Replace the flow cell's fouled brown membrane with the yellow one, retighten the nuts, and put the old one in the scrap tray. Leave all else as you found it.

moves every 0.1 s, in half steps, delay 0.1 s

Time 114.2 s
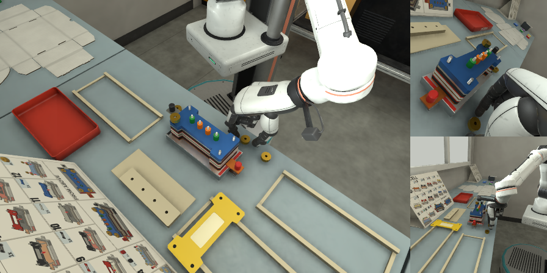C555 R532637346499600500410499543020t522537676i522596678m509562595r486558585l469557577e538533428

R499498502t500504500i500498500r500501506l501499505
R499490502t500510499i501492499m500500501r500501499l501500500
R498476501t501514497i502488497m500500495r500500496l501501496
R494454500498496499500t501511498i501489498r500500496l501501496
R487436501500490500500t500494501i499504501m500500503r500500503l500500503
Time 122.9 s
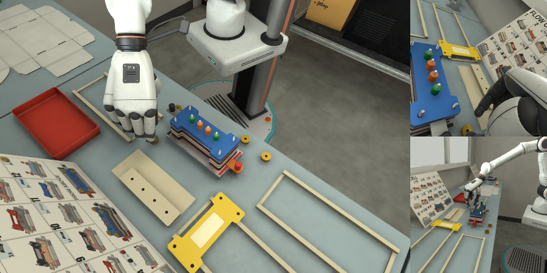C555 R470625345501600499503499400018t521539676i522595678m509561603r486557593l470555583e507515459

R527418499500518500500
R528436497502518501500
R534460497502522501500m500500501
R540478497500526500500
R546486498499528502500
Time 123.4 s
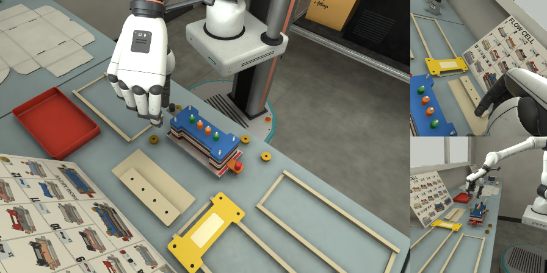C555 R479608344500600499483499401021t521537676i522596678m509562605r486557593l469555585e515512468

R549486497499530502500
R549488497500532500500
R549492495500532500500
R551496495499534502500
R557500495499538502500
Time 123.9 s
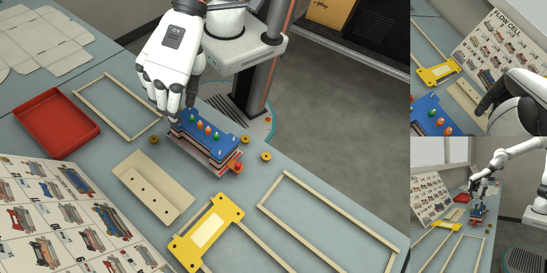C555 R492605342499600499455498411021t521537676i522596678m509562606r486557593l469555585e519511472

R555504494499536502500
R538508496500526500500
R521510499500514500500
R508506502
hold
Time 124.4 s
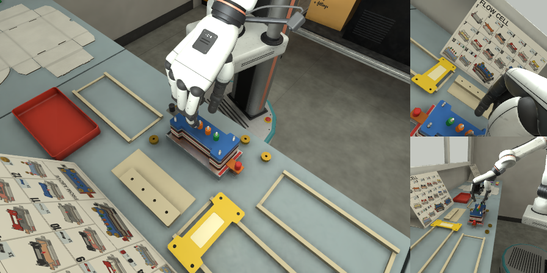C555 R503607341498600498434497425021t521537676i522596678m509562606r486557593l469555585e522511469

hold
R499500502
Rt500499500i499502500
Rt500491502i501509502m499499508
Rt500473503i503526503m498514542
Rt501464501i508540501m496552566
Rt501463498i510538498m498583558
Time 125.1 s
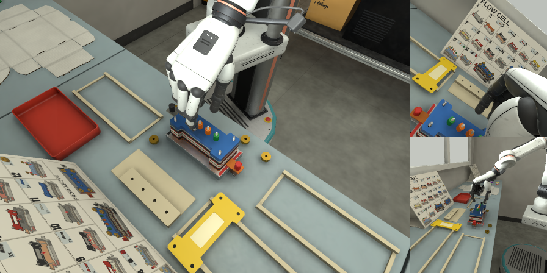C555 R503607341498600498435497424037t521526679i523608680m508561620r486557593l469555585e522511469

Rt501476497i508525496m502571527
Rt500485497i505512497m503533506
Rt500493498m503512499
hold
hold
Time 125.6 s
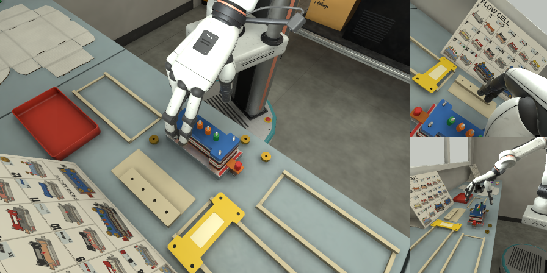C555 R503607341498600498435497424136t522487676i534648677m509645679r486557593l469555585e522511469

hold
Rt500499500
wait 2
Rt500508502i500497501m500497501
Rt500512501i500492501m500491500
Rt500512501i500488501m500488500
Rt499511500i500489500m500489500
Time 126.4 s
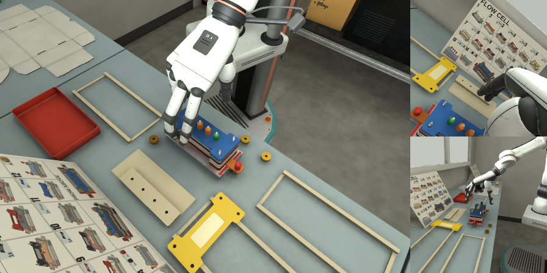C555 R503607341498600498435497424132t522491677i534645678m509645678r486557593l469555585e522511469

Rt499512500i500490500m500488500
Rt500512500i500489500m500488500
Rt500512500i500489500m500488500
Rt500511500i500490500m500488500
Rt500510500i500489500m500488500
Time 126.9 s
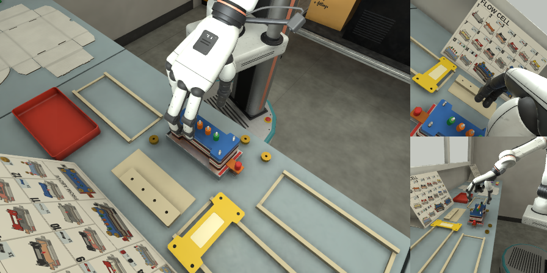C555 R503607341498600498435497424094t521510677i534625678m509625678r486557593l469555585e522511469

Rt500509500i500489500m500488500
Rt500508500i500489500m500495500
Rt500502500i500495500m500495500
Rt500502500i500496500m500496500
Rt500499500m500499500
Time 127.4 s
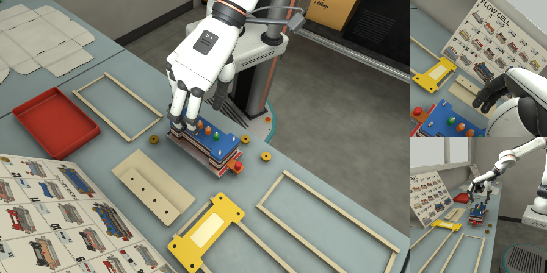C555 R503607341498600498435497424066t521523677i534610678m509611678r486557593l469555585e522511469

Rt500505499i500496499m500498499r500500499l501501498
Rt500501500i500499500m500499500r500500501l501500500
Rt500505500i500498500m500496500r500500499l501500499
Rt500500501i500501500m500500501r500500501l500500501
R499500502i500501500m500501500
R499510502t500498500
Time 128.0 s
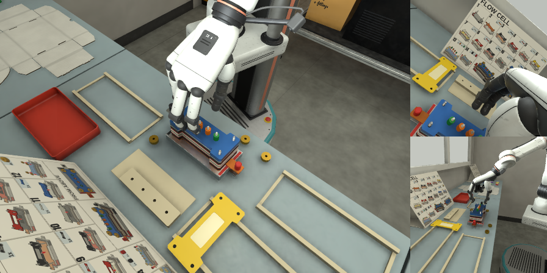C555 R503607341498600498435497424058t521527677i534606678m509606678r486557593l470555584e522511469

R499520502
R499530502
R499534502
R499536502
R499536502
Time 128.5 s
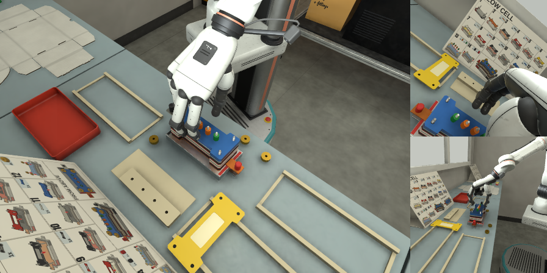C555 R503613341498600498435498424062t521525677i534608678m509608678r486557594l470555585e522512466

R499532502
R499526502
R499514502
hold
hold
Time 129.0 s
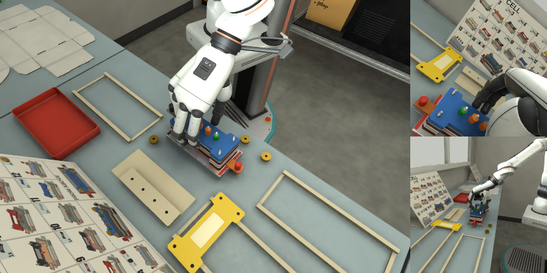C555 R503622341498600498435497424062t521525677i534608678m509608678r486557594l470555585e522513463

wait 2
Rt500507500i500494500m500495500
R499498502500502500500t500512500i500488500m500489500
Rt500513500i500487500m500488500
Rt500501500i500499500m500498500
R499498502t501507498i499498499m500500499r500500498l500500498
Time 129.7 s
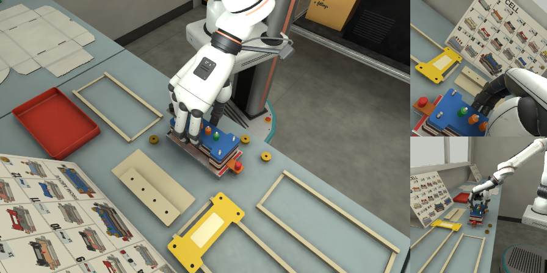C555 R503621341498600498434497425046t521532677i534599679m509599678r486557594l470556585e522513463

R499496502t501514497i499495498m500497498r500500496l501500496
R498494501t502519495i499491497m500493497r500500496
R498492501i499492498r500500496l501501496
R499490502t501519496i499489498m499491498r500500496l501501496
R500486500r500500496
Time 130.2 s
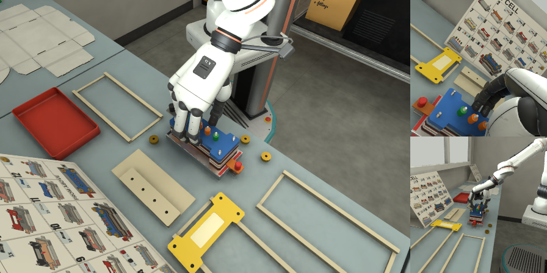C555 R502621341498600498434498425043t522535676i534599678m509600677r486557589l470556580e522512463

R499482502r500501496l500501497
R499484502r500501496l500501497
hold
R499492502r499501496l500501497
R499494502
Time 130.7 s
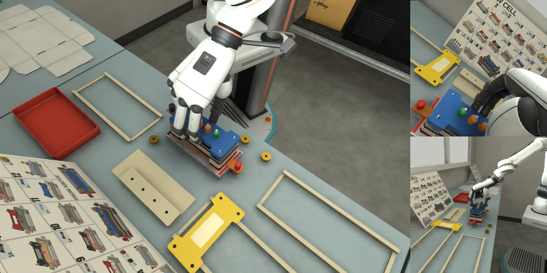C555 R502618341498600498434497425046t521532677i534600678m509600678r487558583l470558575e522512464

hold
R499496502t502522495i498489498r500502498l500501499
R499484502
R501472502
R504462501500496500500i499488497r499502499
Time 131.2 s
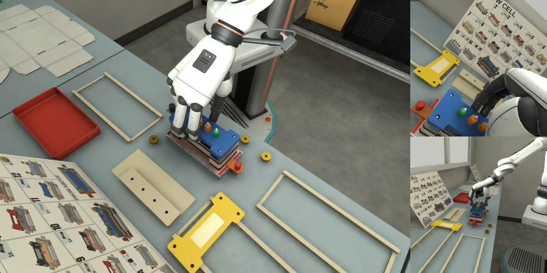C555 R502616340498600498434497425048t521531677i533601679m509601678r486560580l469559572e522512465

R510458494500492500500
R528462481500476500500
R548474468501458498500
R562488457501448498500
R565496453500444500500
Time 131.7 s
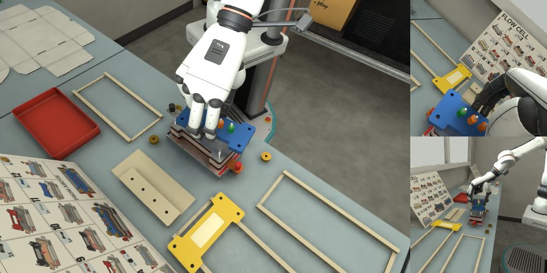C555 R510608335499600499454498411048t521531677i534601678m509601678r485561579l469559572e522512466

R564498455498444499500
R560496456497446497500
R555496459497450495500
R555498459497450495500
R559504458497448497500
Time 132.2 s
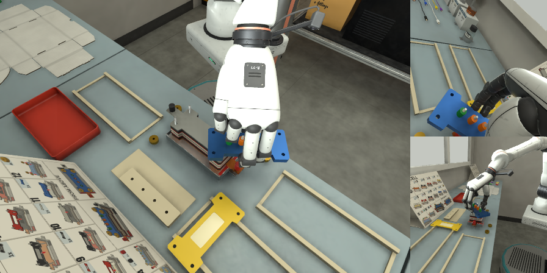C555 R527608322499600499503499400048t521531677i534601678m509601678r485561579l469559572e522515456

R559510458499448498500
R565530453499444496500
R570554451499442496500
R568570450499442496500
R560570456497448495500
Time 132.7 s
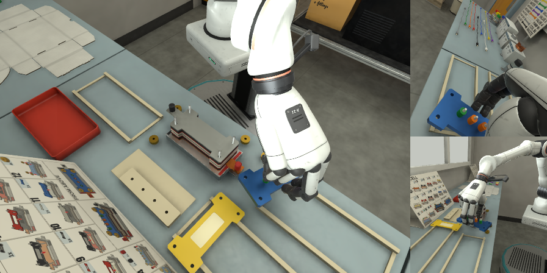C555 R545618309499600499554500416048t521531677i534601678m509601678r485561579l469559572e523524437

R544562468497460495500
R530552481499476496500
R515540492499488496500
R504530499
R499514502
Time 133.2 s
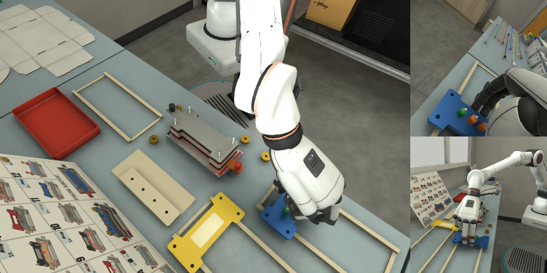C555 R554633302501600499575499434048t521531677i534601678m509601678r485561579l469559572e524539420

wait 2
R499500502t502519496i499490498m500492497
Rt501508499i499496499m500496499
Rt500499500i500501500m500501500
Rt500499500i500501500
Rt500499500i500502500m500502500
Rt500498500i500502500m500502500
Rt500496500i500504500m500505500r500500501l500500501
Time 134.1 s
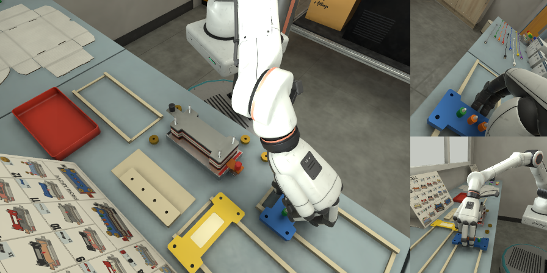C555 R554634302502600499575498433053t521529677i534603678m509603678r485561579l469559572e523540420

Ri500504500m500504500r500499502l500499502
Rt500498500i500502500m500502500r500497509l501497507
Rt500500499r500498506l501498505
Rr501496506l501498507
Rt500501500r500498505l501499506
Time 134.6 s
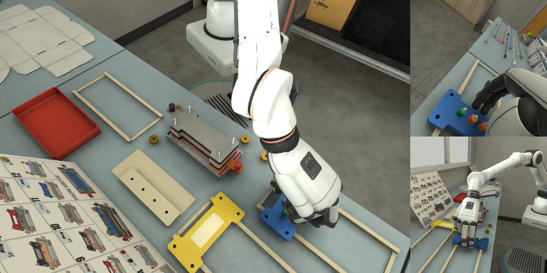C555 R554634302502600499575498433060t521526677i534607678m509607678r486558587l469557578e523540420

R501496502
R501488502r500500503
R499482504r500501502
R499478504r500501502
R499480502
